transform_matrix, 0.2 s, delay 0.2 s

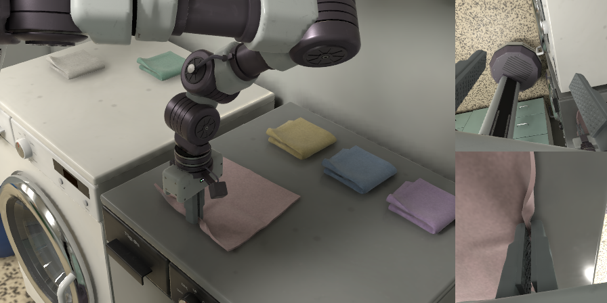R 231 -366 4, 0 0 -100, -77 63 0, 4. L 552 137 353, 0 0 -100, 27 -96 0, 104. Camera -601 -439 738, 82 1 -57, 3 -100 2
right matrix: -0.632 -0.775 -0.001 0.231 -0.775 0.632 -0.004 -0.366 0.004 -0.002 -1.000 0.004; gripper: 0.004
left matrix: 0.962 0.273 0.000 0.552 0.273 -0.962 0.000 0.137 0.000 0.000 -1.000 0.353; gripper: 0.104

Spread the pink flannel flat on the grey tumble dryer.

right matrix: -0.631 -0.775 -0.001 0.228 -0.775 0.631 -0.005 -0.363 0.004 -0.002 -1.000 0.008; gripper: 0.028
left matrix: 0.962 0.273 0.000 0.552 0.273 -0.962 -0.001 0.137 0.000 0.001 -1.000 0.353
